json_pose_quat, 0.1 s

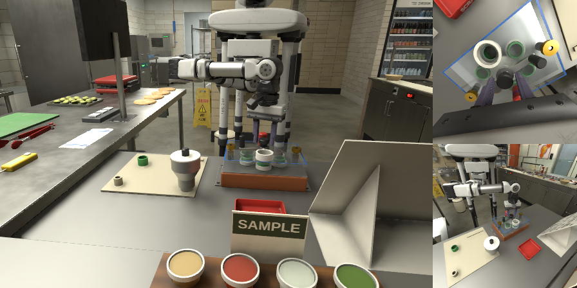R 644 180 126, 0 0 -100, -9 -100 0, 43. Base. Camera 1449 338 418, -87 -35 -36, -38 93 1
{"arm": {"position": [0.644, 0.180, 0.126], "rotation": [0.002, 0.999, -0.047, 0.000], "gripper": 0.043}, "base": [0.000, 0.000, 0.000]}

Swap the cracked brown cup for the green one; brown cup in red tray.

{"arm": {"rotation": [0.002, 0.951, -0.309, -0.001]}}
